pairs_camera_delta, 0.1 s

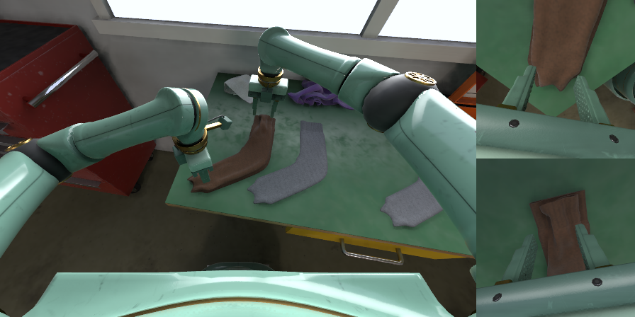R 89 -161 601, -1 54 84, 98 16 -10, 50. L -98 31 474, 0 54 84, 39 78 -50, 50. Base. Head 0 57. Camera 1279, 0 -54 -84

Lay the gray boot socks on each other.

R: position x=+0 y=-9 z=-13 rotation rx=-0.2 ry=+0.0 rz=+0.0 | L: position x=+0 y=-8 z=-14 rotation rx=-0.1 ry=+0.0 rz=+0.1 | base forward=+0 left=+0 turn_left=+0.0 | head pan=+0.2 tilt=-0.1
